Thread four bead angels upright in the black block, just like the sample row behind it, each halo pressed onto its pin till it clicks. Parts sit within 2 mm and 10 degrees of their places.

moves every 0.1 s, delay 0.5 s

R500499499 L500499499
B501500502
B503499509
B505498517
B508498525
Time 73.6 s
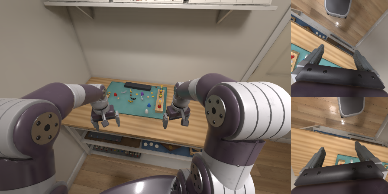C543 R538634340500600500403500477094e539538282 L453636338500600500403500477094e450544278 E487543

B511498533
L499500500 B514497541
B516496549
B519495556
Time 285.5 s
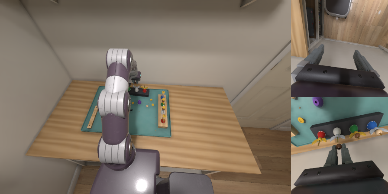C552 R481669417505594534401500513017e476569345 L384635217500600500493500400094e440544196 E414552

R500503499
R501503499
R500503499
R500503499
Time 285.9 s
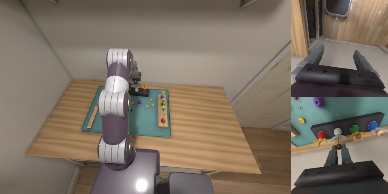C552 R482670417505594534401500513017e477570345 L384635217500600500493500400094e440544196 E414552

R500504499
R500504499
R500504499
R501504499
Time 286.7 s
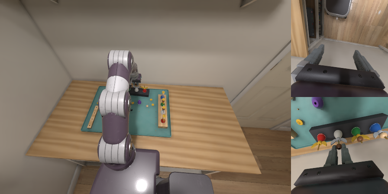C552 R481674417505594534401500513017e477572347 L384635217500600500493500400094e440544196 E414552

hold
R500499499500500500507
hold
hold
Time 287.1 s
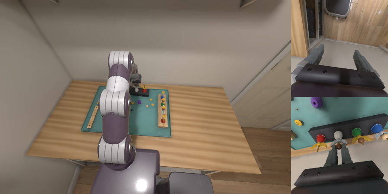C552 R482676417505594534401500513017e477573347 L384635217500600500493500400094e440544196 E414552

hold
hold
hold
R501495499
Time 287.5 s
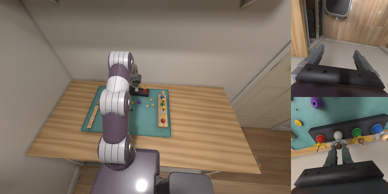C552 R481676417505594534401500513023e477573347 L384635217500600500493500400094e440544196 E414552

R500490499
R500487499
R501485498500501500505
R503482494
R505483489499501501500
R510491483499502501500
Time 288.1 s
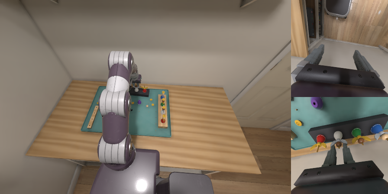C552 R482674417505594534401500513024e477572346 L384635217500600500493500400094e440544196 E414552

R514499478498503500500
R517503474497503500500
R519505471497503501500
R520506468497504501500
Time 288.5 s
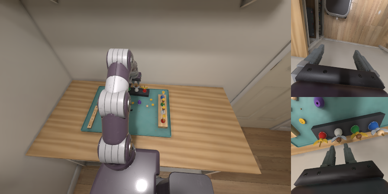C552 R482668415505594534401500514029e477567343 L384635217500600500493500400094e440544196 E414552

R520507467497505500500
R520507467497505500500
R519509468497504501500
R517513472497503500500
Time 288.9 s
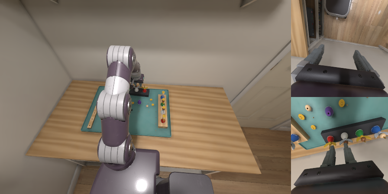C552 R489668406506595531402500518029e481563339 L384635217500600500493500400094e440544196 E414552

R515516476497503500500
R511520482
R507522489
R504522495
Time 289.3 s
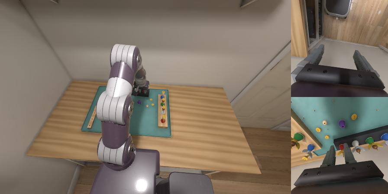C552 R498671391507596527403500525029e486560335 L384635217500600500493500400094e440544196 E414552

R501521497
R500517498
R500513499
R500510499
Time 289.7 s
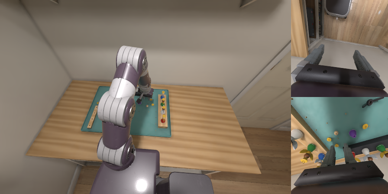C552 R503680383507597523404500528029e490564336 L384635217500600500493500400094e440544196 E414552

R501507500
hold
hold
hold
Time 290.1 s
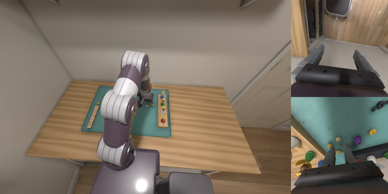C552 R504689382507597523404500528029e492570340 L384635217500600500493500400094e440544196 E414552

hold
R500502499500500500497
R500505500
R500507500
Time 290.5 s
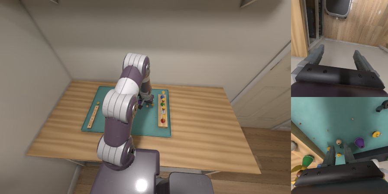C552 R504692382507597523404500528029e492572341 L384635217500600500493500400094e440544196 E414552

R499508499
R500507499
R500507499
R500506498
R500503499
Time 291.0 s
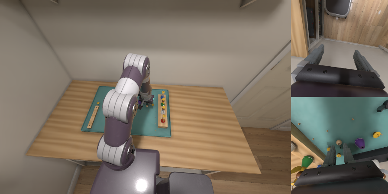C552 R504693382507597523404500528026e492574342 L384635217500600500493500400094e440544196 E414552

R500501499
hold
R500499499
R500499499500500500497
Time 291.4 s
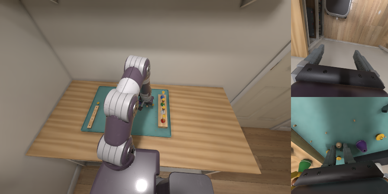C552 R504697382507597523404500528026e493577343 L384635217500600500493500400094e440544196 E414552

hold
R500499499500500500497
hold
R500499500500500500497
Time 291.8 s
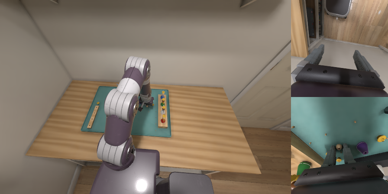C552 R504698382507597523404500528026e493577344 L384635217500600500493500400094e440544196 E414552

hold
R500499499500500500497
hold
hold
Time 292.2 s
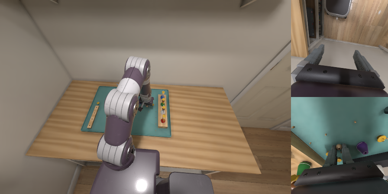C552 R504698382507597523404500528020e493577344 L384635217500600500493500400094e440544196 E414552

hold
R500494499
R500490499
R500486499
R500483499
R500480499
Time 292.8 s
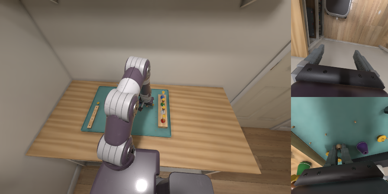C552 R504698382507597523404500528017e493577344 L384635217500600500493500400094e440544196 E414552

R501478499
R501474500
R500470501
R499467503
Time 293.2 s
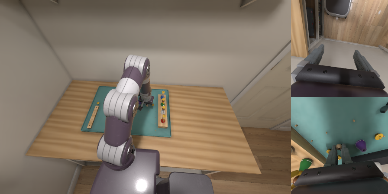C552 R504693382507597523404500528017e492573341 L384635217500600500493500400094e440544196 E414552

R498465506500499500500
R498466514500497500500
R497470523500496500500
R495480529500496500500
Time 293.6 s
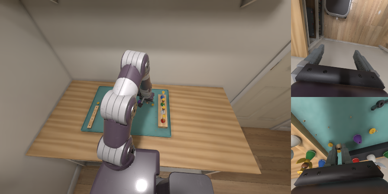C552 R504683382507597523404500528017e491564336 L384635217500600500493500400094e440544196 E414552

R493489533500495500500
R493494533501495500500
R494497531501496500500
R495499528501497500500
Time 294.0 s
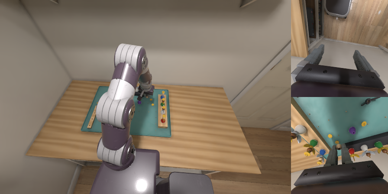C552 R503668387506597524403500525017e488557332 L384635217500600500493500400094e440544197 E414552

R495500526501497500500
R495502522
R497506518501499500500
R498508511501499500500
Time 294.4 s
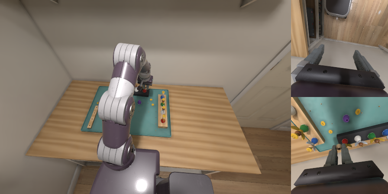C552 R500664401505597524402500518017e486562338 L384635217500600500493500400094e440544196 E414552

R499510505
R500509501
R500507499
hold
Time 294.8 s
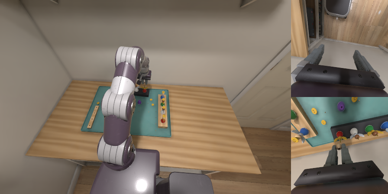C552 R498665412504597524401500515017e486569344 L384635217500600500493500400094e440544196 E414552

hold
hold
R501499499
R502500498
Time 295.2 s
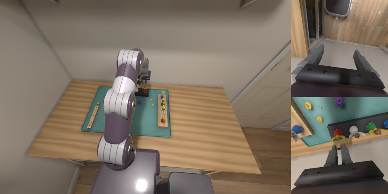C552 R498669415504597524401500514017e486572346 L384635217500600500493500400094e440544196 E414552

R502501498
R501501498
R501501498
R501502498
R501503498
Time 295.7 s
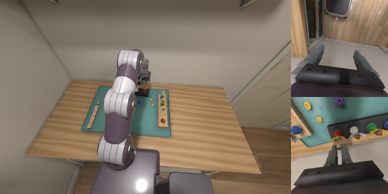C552 R498670415504597525401500514017e486572346 L384635217500600500493500400094e440544196 E414552

R500503499
R500502499
R500503498
R500499499
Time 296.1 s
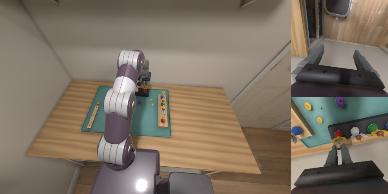C552 R498671414504597525401500514017e486572346 L384635217500600500493500400094e440544196 E414552

hold
hold
hold
hold
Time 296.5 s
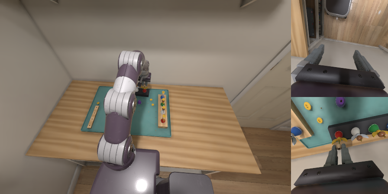C552 R499672414504597525401500514017e487573347 L384635217500600500493500400094e440544196 E414552

hold
hold
R499499499
hold
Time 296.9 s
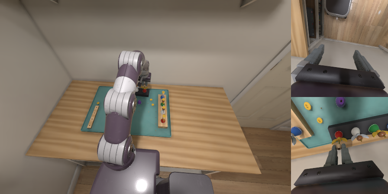C552 R499672414504597525401500514017e486573346 L384635217500600500493500400094e440544196 E414552

hold
hold
hold
R500500499
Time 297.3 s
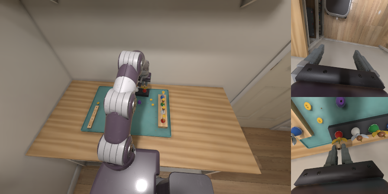C552 R498672414504597525401500514017e486573346 L384635217500600500493500400094e440544196 E414552

R500501499
R500502499
R500503500
R500503500
R500503499
R500504499
R500504499
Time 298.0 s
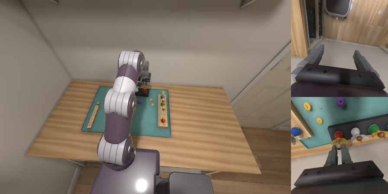C552 R498672414504597525401500514017e486573347 L384635217500600500493500400094e440544196 E414552

R500503499
R500502499
R500501499
hold
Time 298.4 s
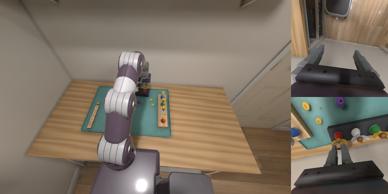C552 R498674414504597525401500514017e486575347 L384635217500600500493500400094e440544196 E414552

hold
R500499499500500500507
hold
hold
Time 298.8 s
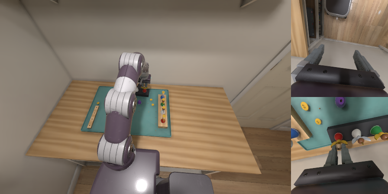C552 R498676414504597525401500514017e487576348 L384635217500600500493500400094e440544196 E414552

hold
hold
hold
hold
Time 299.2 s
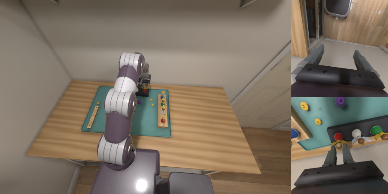C552 R498676415504597525401500514023e486576348 L384635217500600500493500400094e440544196 E414552

hold
R501500499
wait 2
R500496499
R500492499
R500487499
R500483498
R503482495500504501500
R506483491500509501507
R508490486499513500500
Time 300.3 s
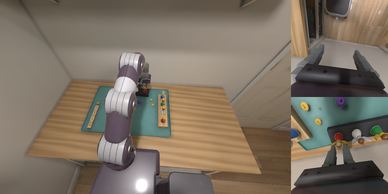C552 R498675414504597525401500514024e487575347 L384635217500600500493500400094e440544196 E414552

R509498483499515500500
R510502482500516500500
R510503483499517500500
R509503484499516501500
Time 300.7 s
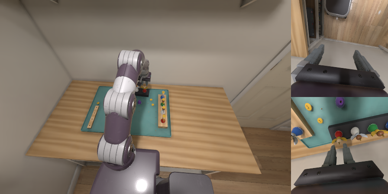C552 R499669413504597525402500519026e487570344 L384635217500600500493500400094e440544196 E414552

R508504484499516501500
R507503484499516500500
R507502485500516500500
R508503485500516500500
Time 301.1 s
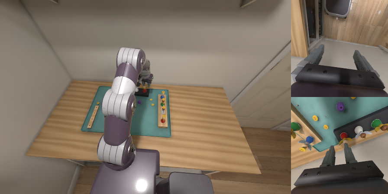C552 R503668406510597522409500541031e487567341 L384635217500600500493500400094e440544196 E414552

R508502485499516500500
R508503485499516500500
R508505485499516501500
R508506484499516501500
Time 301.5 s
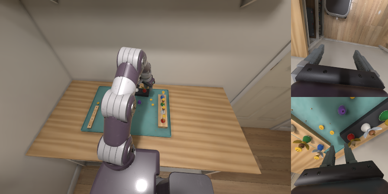C552 R507670399514597518422499563031e488566340 L384635217500600500493500400094e440544196 E414552

R508507484500516500500
R507510485500516500500
R506514485499515500500
R505518487499512500500
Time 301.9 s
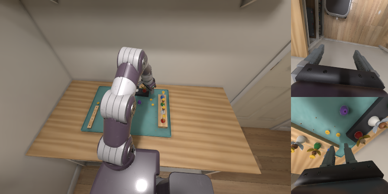C552 R511672393517598514440499580031e489565339 L384635217500600500493500400094e440544196 E414552

R505521491500508500500
R503521494500504500500
R501518496
R501515497
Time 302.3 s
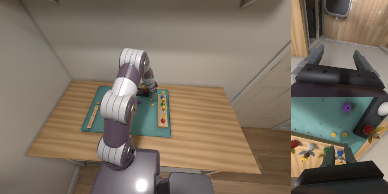C552 R514676387519598509462499593031e491567339 L384635217500600500493500400094e440544196 E414552

R500513499
R500510499
R500507499
R500503500
